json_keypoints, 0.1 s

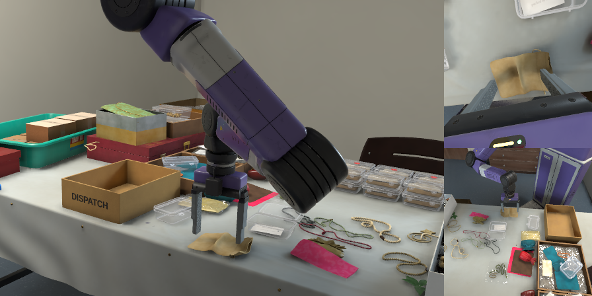R 492 144 32, 1 0 -100, 78 -62 0, 95. Camera 212 -855 474, 26 94 -23, 96 -26 5
{"arm": {"points": [491.2, 144.2, 152.0, 446.7, 180.2, 31.8, 536.9, 108.2, 32.2]}}

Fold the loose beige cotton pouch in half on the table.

{"arm": {"points": [491.3, 144.1, 158.4, 443.8, 182.4, 38.2, 539.8, 106.0, 38.6]}}
